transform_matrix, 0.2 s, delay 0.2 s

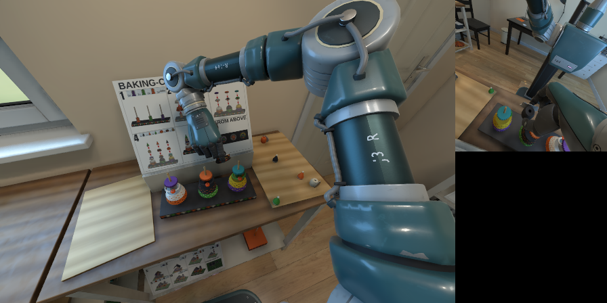R 449 -82 970, 0 -27 -96, -100 -1 0, 13, tips 15 27 125, 15 68 126, 7 44 67, -10 42 59, -22 41 54. Base. Head -14 43. Camera 134 -23 1281, 71 -18 -69, -25 -97 0
matrix: 0.008 -1.000 0.004 0.449 -0.964 -0.009 -0.267 -0.082 0.267 -0.002 -0.964 0.970; gripper: 0.013; thumb: 0.015 0.027 0.125; index: 0.015 0.068 0.126; middle: 0.007 0.044 0.067; ring: -0.010 0.042 0.059; little: -0.022 0.041 0.054
base: 0.000 0.000 0.000
head: -0.251 0.752

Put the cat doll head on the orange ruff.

matrix: -0.138 -0.990 -0.040 0.449 -0.953 0.144 -0.265 -0.041 0.268 0.001 -0.963 0.963; gripper: 0.000; thumb: 0.015 0.034 0.124; index: 0.016 0.062 0.124; ring: -0.010 0.041 0.060; little: -0.021 0.041 0.054
